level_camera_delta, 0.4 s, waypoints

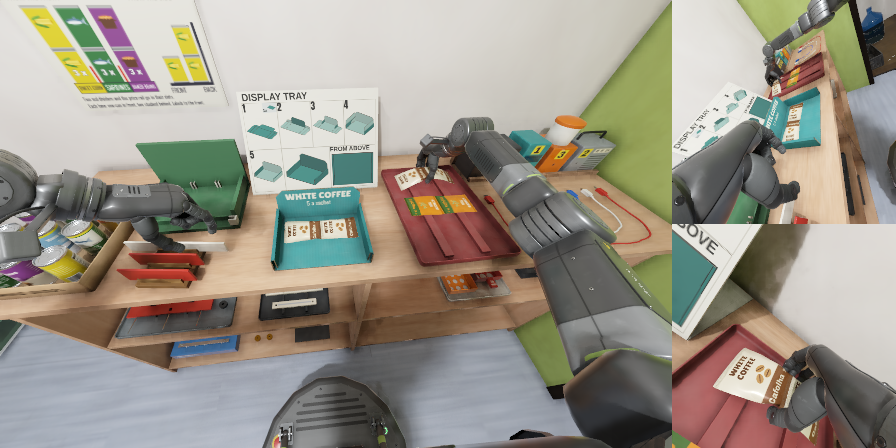R 304 452 637, 0 100 0, -15 0 99, 50, tips 16 14 125, 21 79 125, 4 79 125, -13 74 122, -28 76 109. L -259 328 259, 13 99 9, -81 15 -57, 29, tips 15 -16 124, 15 -77 125, 7 -44 74, -10 -41 66, -22 -39 60. Base. Head -5 44. Camera 494, 0 74 67, 100 -1 0

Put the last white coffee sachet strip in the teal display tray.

R500467491500500500499t499501500i500500500m500500500r500499500l500499500 L500500500500500500501t500500500i500500500m500500500r500499500l500500500 B500500500
